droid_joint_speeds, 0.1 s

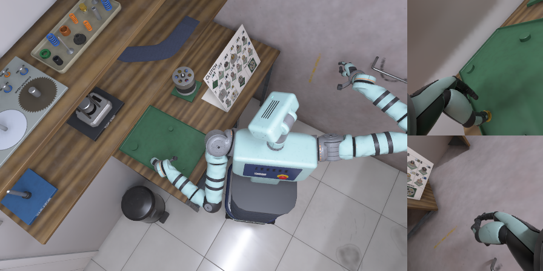R joints 45 109 -26 132 88 -59 71, 438 -317 1162, 26 2 -97, 96 8 26, 0, tips 28 65 80, 24 92 102, 4 34 54. L joints -50 2 59 124 62 -69 28, -20 577 856, 1 0 -100, -43 -90 -1, 18, tips 12 -18 104, 12 -60 105, 5 -36 63. Torso joints 287. Base. Camera -359 153 2351, 33 12 -93, 12 -99 -8

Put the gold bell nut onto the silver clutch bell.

[0.00, 0.01, 0.00, 0.00, 0.00, 0.01, 0.00, 1.00, 0.000, 0.000, 0.000, 0.000, 0.000, 0.000, 0.000, 0.000, 0.000, -0.02, -0.01, 0.00, -0.08, 0.01, 0.09, -0.10, 0.78, 0.000, 0.000, 0.000, 0.000, 0.000, 0.000, 0.000, 0.000, 0.000, 0.000, 0.000, 0.000, 0.00]
